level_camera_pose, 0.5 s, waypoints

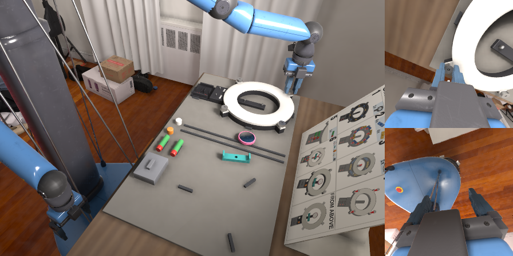R -370 839 416, 0 100 0, -47 0 -88, 94. L 399 575 839, 0 100 0, -100 0 8, 21. Base. Camera 1393, 2 69 73, 100 -3 0
R408710354500600500453500412094 L600644460500600500400500508021 B500500500

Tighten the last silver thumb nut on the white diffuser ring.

L600644460500600500411500546000
